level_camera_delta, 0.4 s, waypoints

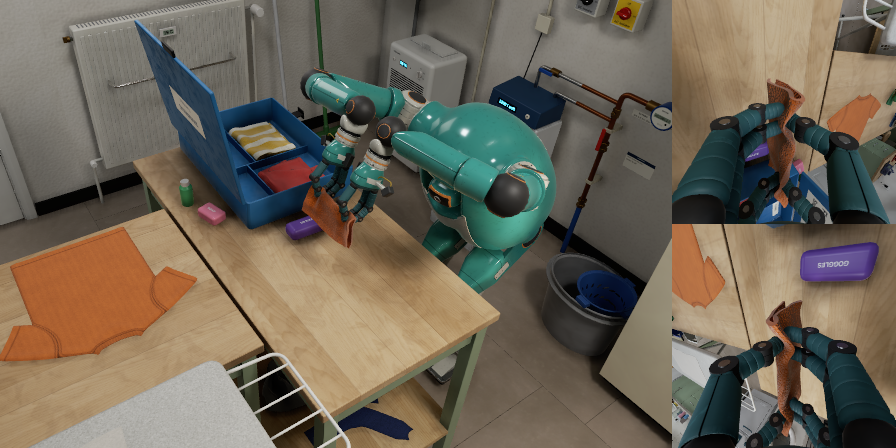R -1 927 1225, -39 88 -26, 73 47 49, 0, tips 0 -7 142, 12 7 144, -12 7 144. L 67 926 1129, -39 88 -27, -73 -47 -49, 0, tips 0 7 142, 12 -7 143, -12 -7 144. Base. Camera 1925, 3 64 77, 100 -4 0

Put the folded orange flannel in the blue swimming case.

R500500501500500500500t500524485i500482490m500481490 L500500501500500500500t500476485i500518491m500519490 B501463501
